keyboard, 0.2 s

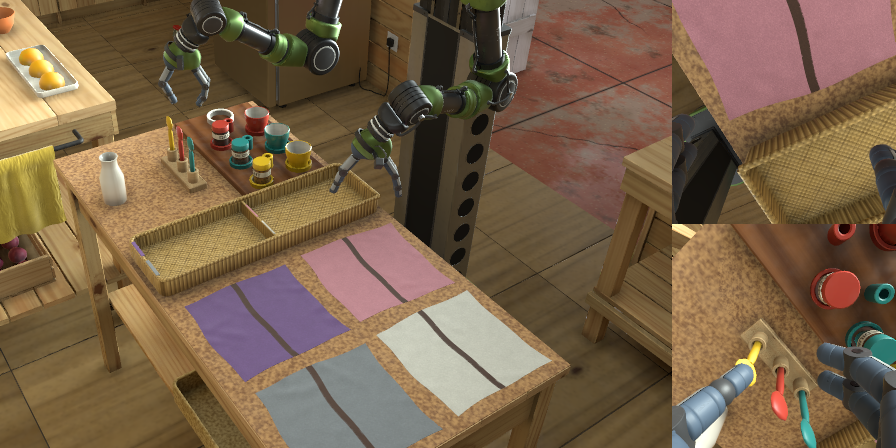R -345 997 1781, 0 100 0, 100 0 3, 48, tips 0 -32 145, 12 33 147, -12 33 147. L 107 1057 1495, -5 100 -2, -100 -5 -8, 126, tips 0 75 145, 12 -74 147, -12 -74 147. Base. Camera 1183, 2 61 79, 100 -3 0

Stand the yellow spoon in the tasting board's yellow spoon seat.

R> a16 f3 s11 q5 x5
